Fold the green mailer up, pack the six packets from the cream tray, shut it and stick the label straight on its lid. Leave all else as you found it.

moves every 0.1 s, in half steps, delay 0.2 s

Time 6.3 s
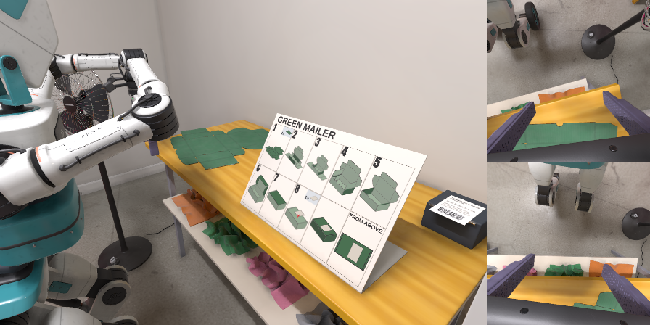C525 R421583460500600500452500588128e452540396 L384590545500600500452500587128e311524527

hold
R500496500 L500496500
R500488500e500488500 L500488500e500488500
R500478500e500476500 L500478500e500476500
R500468500e500466500 L500468500e500466500
R500458500e500460500 L500458500e500462500
R500450500e498454501 L500448500e499456498
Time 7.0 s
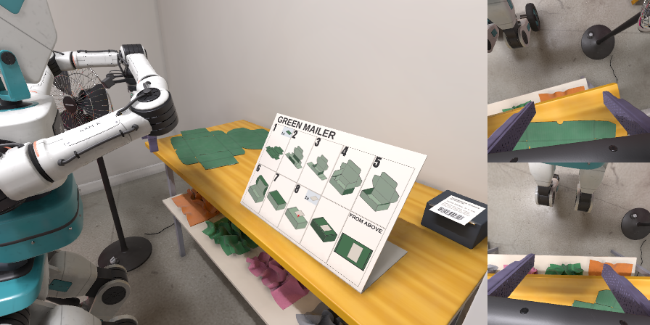C525 R421578460500600500452500588128e452535396 L384585545500600500452500587128e311519527

R500452500e498456501 L500452500e499456498
R500458500e500460500 L500458500e500458500
R500460500e500460500 L500462500e500460500
R500460500e500460500 L500460500e500460500
R500458500e500460500 L500458500e500460500
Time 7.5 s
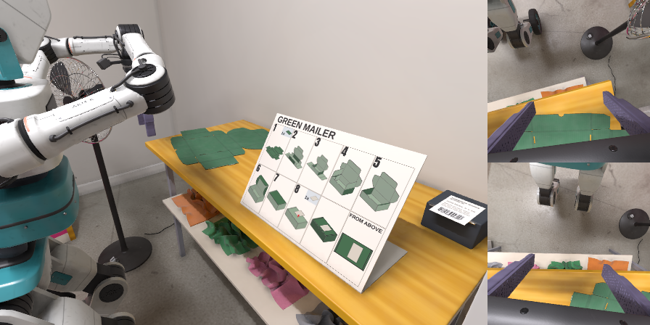C525 R421565460500600500452500588128e451523396 L384572545500600500452500587128e311507527

R500462500e500460500 L500462500e500460500
R500462500e500460500 L500462500e500460500
R500460500e500460500 L500460500e500460500
R500462500e500462500 L500462500e500460500
R500462500e500462500 L500462500e500462500
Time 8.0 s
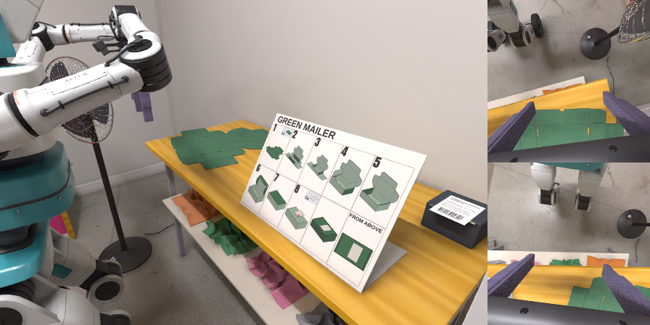C525 R421554460500600500452500588128e451512396 L384561545500600500452500587128e311496527

R500462500e500462500 L500462500e500462500
R500460500e500460500 L500460500e500462500
R500460500e500460500 L500460500e500462500
R500464500e500462500 L500464500e500462500
R500464500e500464500 L500466500e500462500
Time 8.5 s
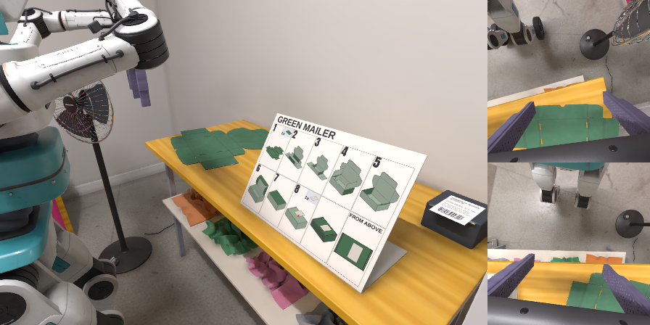C525 R421543460500600500452500588128e451501396 L384550545500600500452500587128e311485527

R500466500e500464500 L500466500e500464500
R500472500e502468499 L500470500e499466503
R500482500e503478501 L500482500e499474503
Re502490499
hold
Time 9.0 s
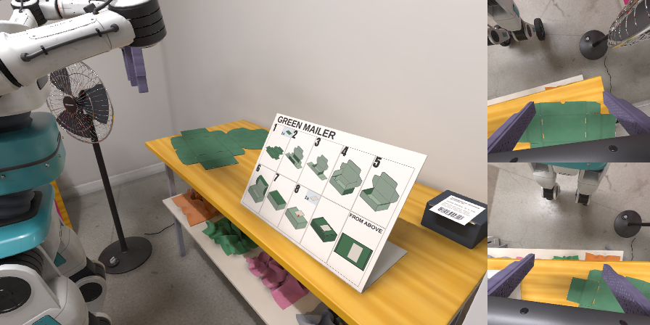C525 R421535460500600500452500588128e452492396 L384542545500600500452500588128e311476527

hold
hold
hold
B500500499
B503500493
B507500482
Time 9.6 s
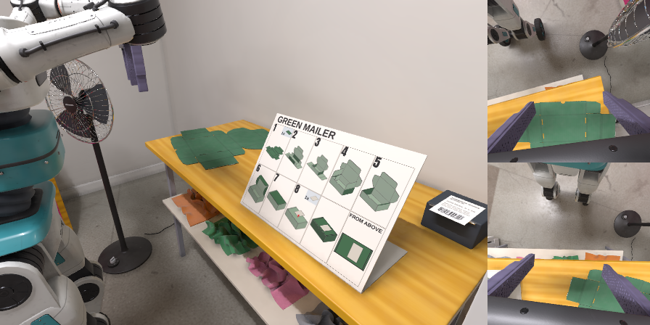C525 R421535460500600500452500588128e452492395 L384542545500600500452500587128e311476527

B511500470
L504500500 B515499458
R502500499 B519499448
B522499440
L504500500 B525499434
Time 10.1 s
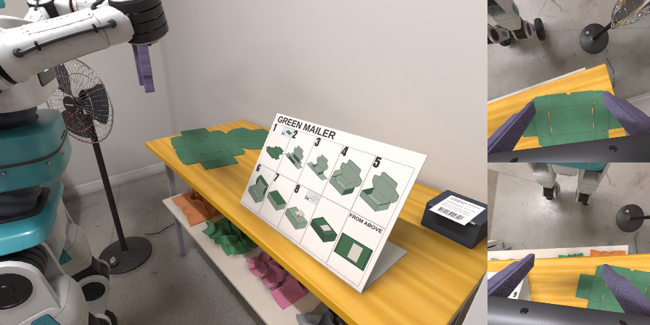C525 R432535454500600500462500592128e456492385 L404542543500600500461500592128e334476534

R502500499 B527498429
B527498426
B527498425
B527498425
B526498428
